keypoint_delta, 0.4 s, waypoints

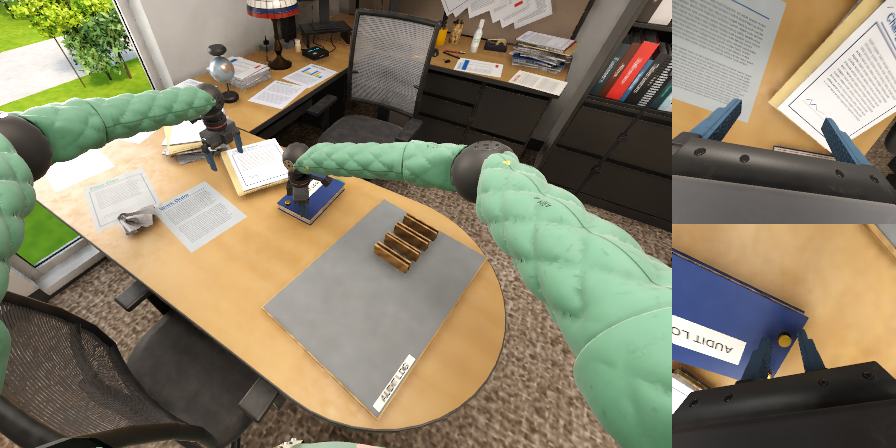R -108 735 716, 0 100 0, 9 0 -100, 36. L -373 630 857, 0 100 0, 55 0 84, 110. Base. Head 2 48. Camera 783, 0 75 66, 100 0 0

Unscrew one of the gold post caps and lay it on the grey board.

R500500499502501476498501528 L500500500 B500500500 E500500
